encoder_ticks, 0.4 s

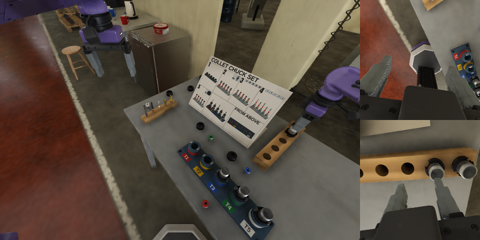R joints 130 69 45 81 -43 -104 -5, 512 -503 1011, 0 1 -100, 69 -73 -1, 48. L joints 153 12 24 69 15 -109 52, 548 203 1232, 0 0 -100, 0 -100 0, 94. Torso joints 760. Base. Head 0 49. Camera 129 0 1474, 66 0 -75, 0 -100 0
3525,2836,2563,2968,1558,869,1990,48,3785,2179,2318,2832,2215,813,2642,94,760,0,0,2048,2047,2602

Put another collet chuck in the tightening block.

3461,2784,2589,2849,1574,889,1853,48,3785,2180,2318,2832,2216,812,2642,94,760,0,0,2048,2047,2602
